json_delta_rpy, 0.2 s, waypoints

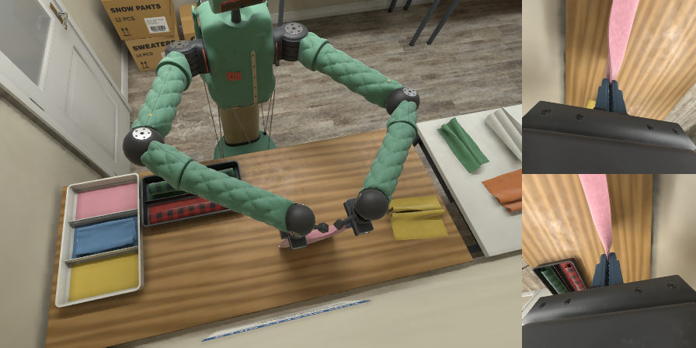R 903 10 341, 0 0 -100, 100 -2 0, 3. L 907 220 342, 0 -1 -100, -100 1 0, 4. Base. Camera 1075 -143 1272, -42 11 -90, 23 97 1

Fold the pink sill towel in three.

{"right": {"position": {"x": 3.9, "y": -1.2, "z": 35.9}, "rotation": {"roll": 0.0, "pitch": -0.1, "yaw": 0.0}, "grip": 0.00}, "left": {"position": {"x": 3.0, "y": -0.4, "z": 36.1}, "rotation": {"roll": 0.4, "pitch": -0.2, "yaw": 0.0}, "grip": 0.04}}
